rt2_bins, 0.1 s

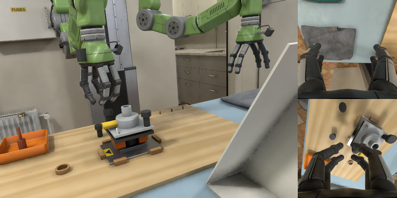R 506 -178 144, 0 0 -100, 89 46 0, 18, tips 18 -17 146, 18 17 146, -18 17 146, -18 -17 147. L 478 386 153, 0 0 -100, 0 -100 0, 126, tips 18 74 147, 18 -74 147, -18 -74 147, -18 74 147. Base. Camera 1091 -290 280, -89 38 -25, 41 91 -9

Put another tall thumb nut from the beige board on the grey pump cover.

0 124 127 128 127 129 171 219 128 128 128 128 128 128 128 128 128 128 128 128 128 128 128 128 128 128 0 128 128 128 128 128 128 128 128 128 128 128 128 128 128 128
